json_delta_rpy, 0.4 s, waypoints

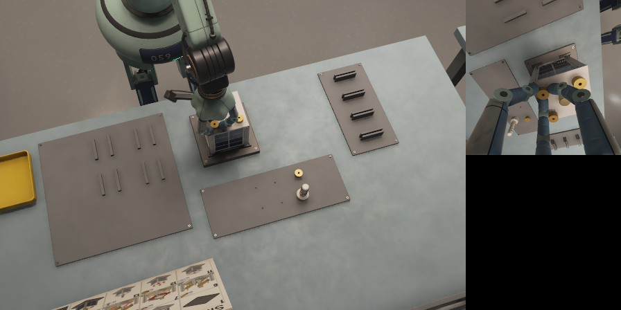R 411 52 131, 0 0 -100, -64 77 0, 18, tips 0 -17 146, 15 9 147, -14 8 147. Base. Camera 934 -64 1136, -39 12 -91, 29 96 0

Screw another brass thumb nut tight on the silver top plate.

{"arm": {"position": {"x": 0.0, "y": 0.1, "z": 0.2}, "rotation": {"roll": 0.0, "pitch": 0.0, "yaw": -10.2}, "grip": 0.00, "thumb": {"thumb_x": 0.0, "thumb_y": 16.8, "thumb_z": -8.5}, "index": {"index_x": -21.3, "index_y": -12.7, "index_z": -13.4}, "middle": {"middle_x": 21.6, "middle_y": -13.2, "middle_z": -13.9}}, "base": {"forward": -0.1, "left": 0.1, "turn_left": 0.0}}
